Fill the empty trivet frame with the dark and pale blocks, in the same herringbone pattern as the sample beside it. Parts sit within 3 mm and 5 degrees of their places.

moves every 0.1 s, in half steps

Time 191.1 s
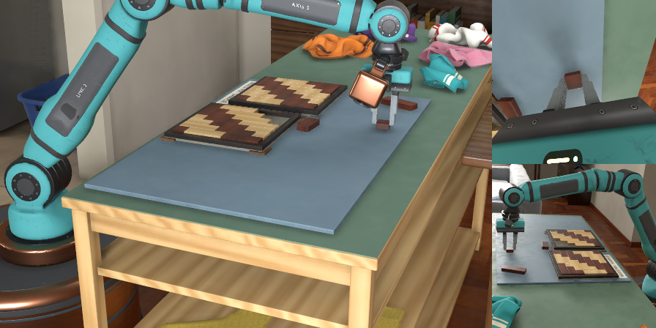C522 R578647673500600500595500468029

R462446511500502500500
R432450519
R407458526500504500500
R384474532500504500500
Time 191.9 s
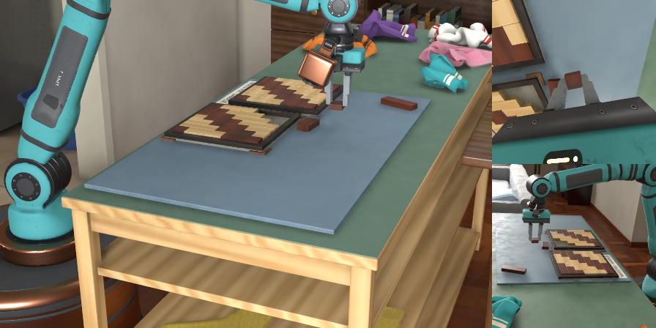C522 R550638681501600500593500465029

R357498539501504502500
R357498540
R358500538501504502500
R368506535498504501500
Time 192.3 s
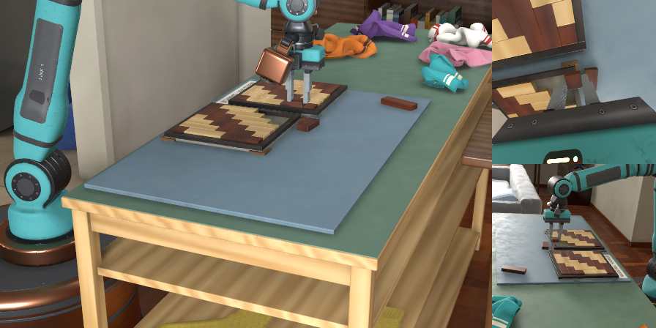C522 R528638687500600500593500463029

R385510531498504501500
R408514525
R434514519501502502500
R461510510
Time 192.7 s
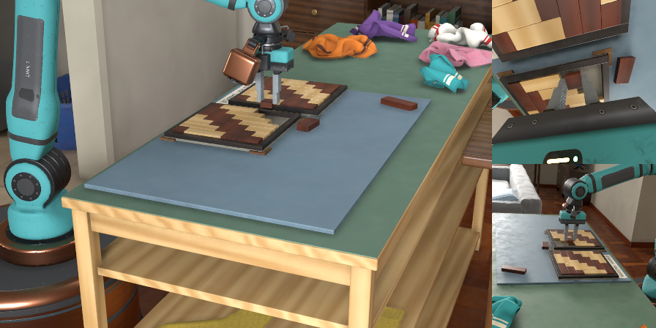C522 R512640691500600500592500461029

hold
R492500501
hold
hold
hold
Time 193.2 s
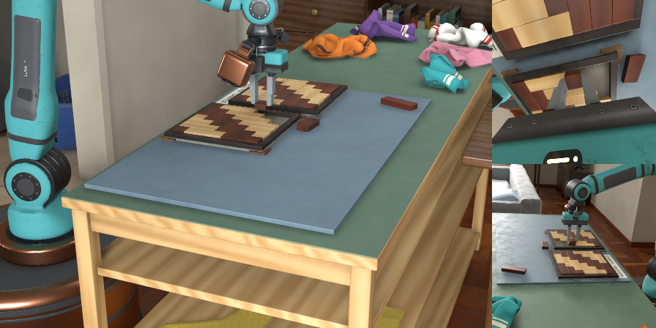C522 R509641692500600500592500461029

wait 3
R500504500
R501512502
R501514502
R498512501
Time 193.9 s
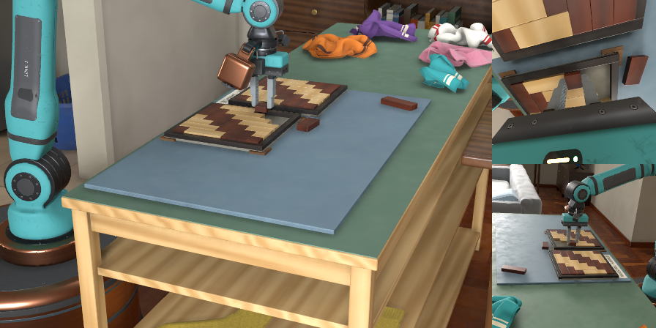C522 R510643692499600500592501461029

R493506499
R489502496
R489498496
hold
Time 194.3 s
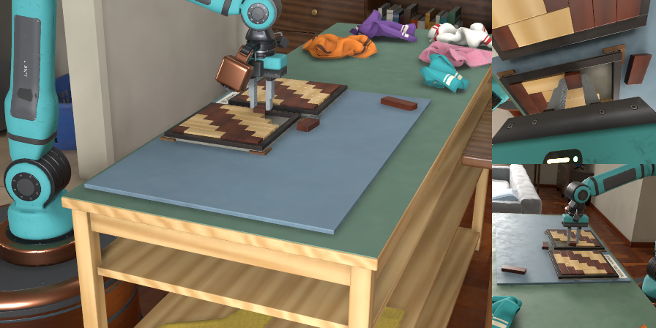C522 R509644691500600500592500461029

hold
R498498501
hold
R500502500
R500506500500500500500
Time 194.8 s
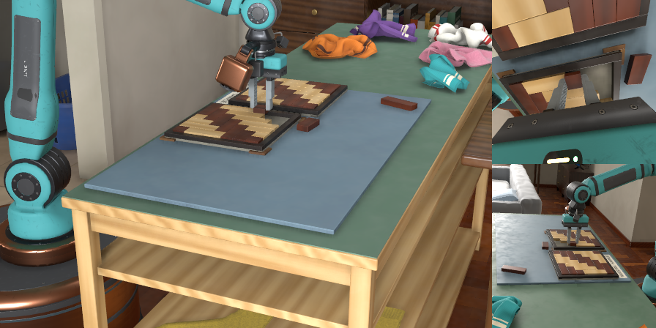C522 R509644691500600500592500461029

R499508503
R499508503
hold
hold
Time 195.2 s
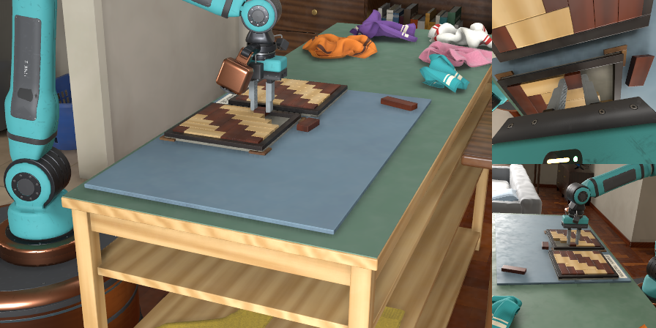C522 R509645692500600500592500461029

hold
hold
R498498501500500500514
R498498501500500500506
hold
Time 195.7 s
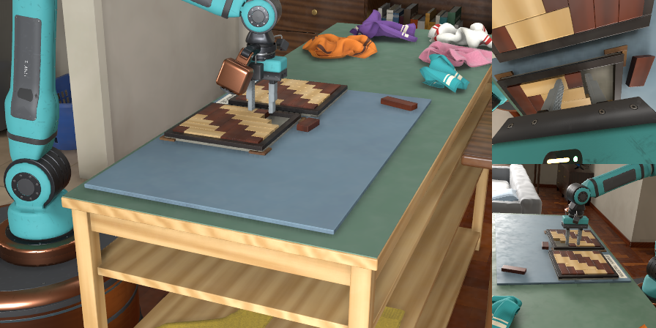C522 R509645692500600500592500461042

hold
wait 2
R498490501
R498480501
R508468494500502500500
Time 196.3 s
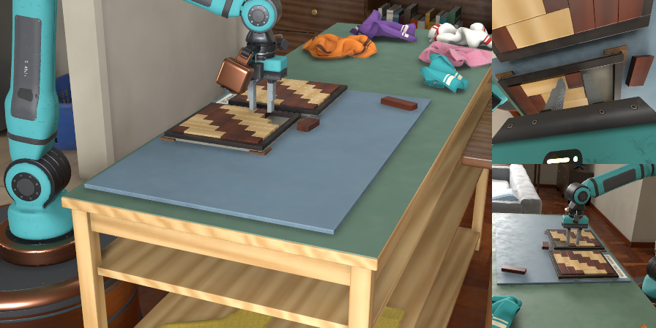C522 R509645692500600500592500461035

R528462484500504500500
R556464467500508500500
R585472450500512500500
R604484438500514500500
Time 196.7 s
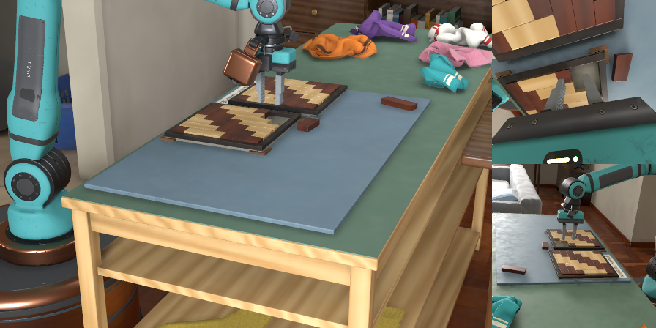C522 R516639688500600500591500457035

R611496435500516500500
R600510441500514500500
R579522452499512498500
R552524467499508498500
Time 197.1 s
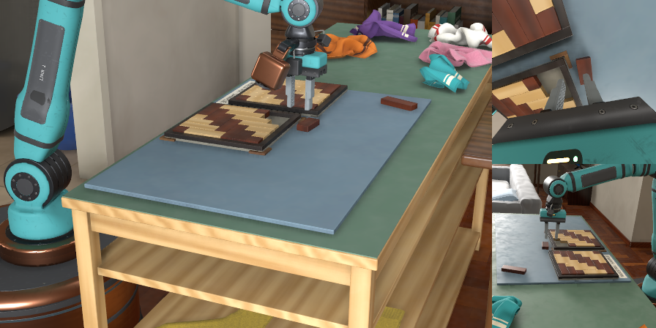C522 R532640678499600500587501450035

R527518482
R510508494
hold
hold
hold
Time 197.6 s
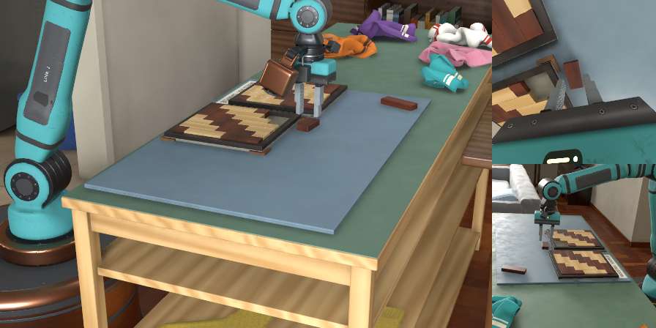C522 R536643676500600500586500449035

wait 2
R498510501
R498522501
R498528501
R500526500
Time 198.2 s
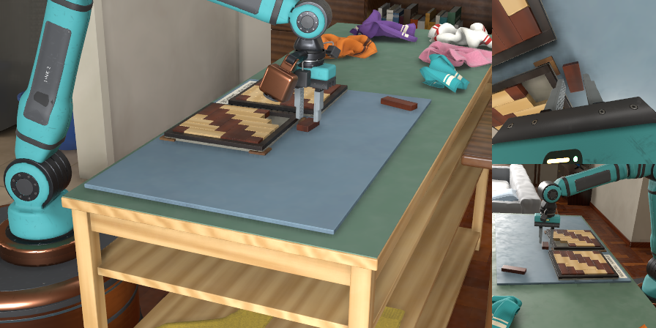C522 R536646676500600500586500449035

R500516500
hold
hold
hold
hold
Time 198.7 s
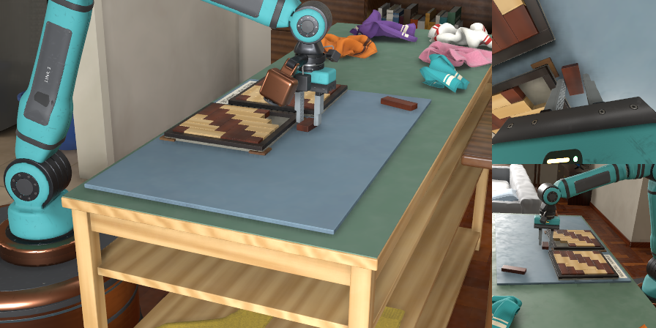C522 R536648676500600500586500449035

R498498501500502500465
hold
hold
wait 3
R498484501
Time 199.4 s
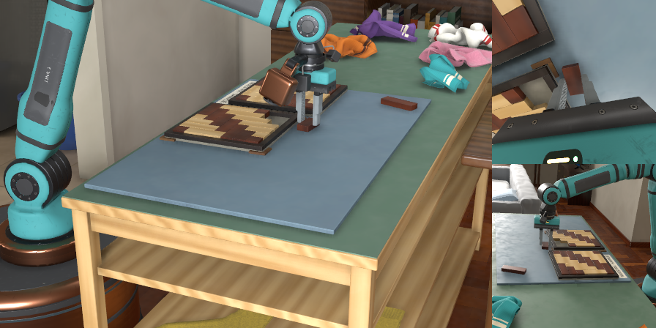C522 R536648676500600500586500448029

R495468503500498500500
R475450513500496500500
R449440524500490500500
R416448539499486498500
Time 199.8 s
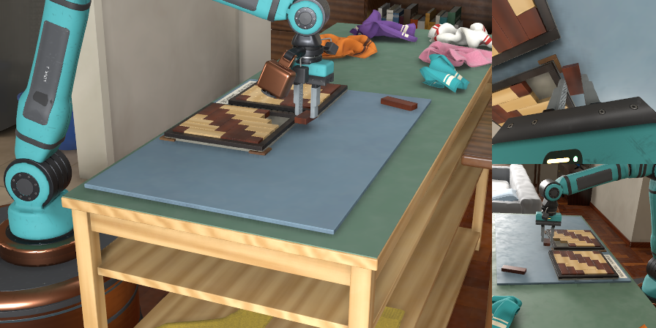C522 R534644677500600500586500449029

R394466548500482500500
R397494546500482500500
R416514537501486502500
R448518521
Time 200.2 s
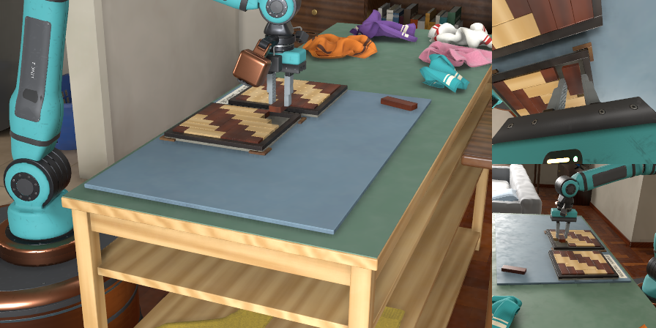C522 R518639684500600500591500458029

R472512511500496500500
R489502505500498500500
hold
hold
